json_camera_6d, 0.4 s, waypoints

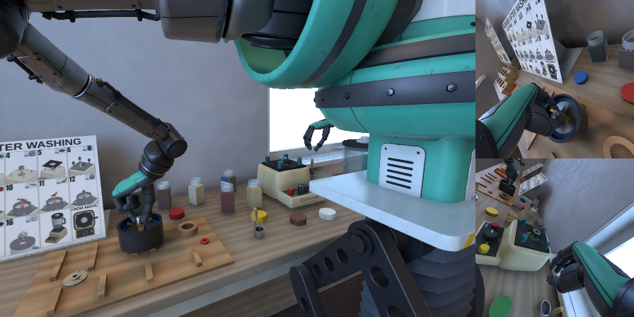R 311 -46 958, -23 94 25, -97 -24 0, 10, tips 15 35 124, 21 59 125, 4 60 125, -12 60 122, -27 62 109. L -242 146 571, 2 97 24, 99 1 -13, 3, tips 15 -34 123, 16 -60 124, 6 -45 63, -10 -43 56, -22 -42 51. Base. Camera 343, -3 -97 -24
{"right": {"position": [0.311, -0.046, 0.958], "rotation": [-0.061, 0.241, -0.969, -0.970, -0.241, 0.001], "gripper": 0.010, "thumb": [0.015, 0.035, 0.124], "index": [0.021, 0.059, 0.125], "middle": [0.004, 0.060, 0.125], "ring": [-0.012, 0.060, 0.122], "little": [-0.027, 0.062, 0.109]}, "left": {"position": [-0.242, 0.146, 0.571], "rotation": [0.128, -0.239, 0.963, 0.992, 0.008, -0.129], "gripper": 0.003, "thumb": [0.015, -0.034, 0.123], "index": [0.016, -0.060, 0.124], "middle": [0.006, -0.045, 0.063], "ring": [-0.010, -0.043, 0.056], "little": [-0.022, -0.042, 0.051]}, "base": [0.000, 0.000, 0.000]}

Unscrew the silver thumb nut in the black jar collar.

{"right": {"position": [0.311, -0.046, 0.958], "rotation": [-0.061, 0.241, -0.969, -0.971, -0.241, 0.002], "gripper": 0.010, "thumb": [0.015, 0.035, 0.124], "index": [0.021, 0.059, 0.125], "middle": [0.004, 0.059, 0.125], "ring": [-0.012, 0.060, 0.122], "little": [-0.027, 0.061, 0.109]}, "left": {"position": [-0.242, 0.146, 0.571], "rotation": [0.129, -0.238, 0.963, 0.991, 0.006, -0.131], "gripper": 0.007, "thumb": [0.015, -0.032, 0.124], "index": [0.017, -0.063, 0.125], "middle": [0.006, -0.045, 0.063], "ring": [-0.010, -0.043, 0.056], "little": [-0.021, -0.042, 0.051]}, "base": [0.000, 0.000, 0.000]}
